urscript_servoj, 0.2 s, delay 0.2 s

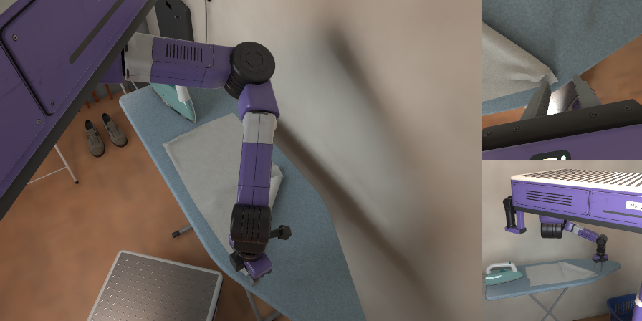R joints 62 78 111 106 108 74 52, 136 -423 922, 0 0 -100, -70 -71 0, 42. Torso joints 560. Camera -186 -484 1814, 59 15 -79, 23 -97 -1
servoj([1.0861, 1.3642, 1.9308, 1.8448, 1.8764, 1.2877, 0.9090])
rq_move(157)
set_torso([0.560])

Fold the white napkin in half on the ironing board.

servoj([0.8413, 1.3935, 1.9535, 2.1009, 1.9195, 1.3426, 0.6288])
set_torso([0.559])
